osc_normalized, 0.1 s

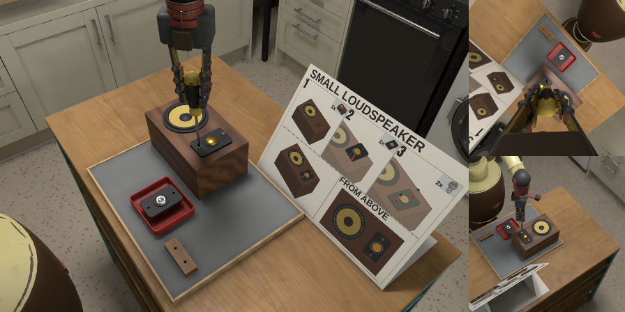R 553 -140 297, -1 0 -100, -55 84 0, 30. Camera 120 -608 803, 52 43 -74, 64 -77 0

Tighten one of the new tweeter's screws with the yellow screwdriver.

[0.001, -0.002, 0.013, 0.002, 0.006, 0.162, 0.68]
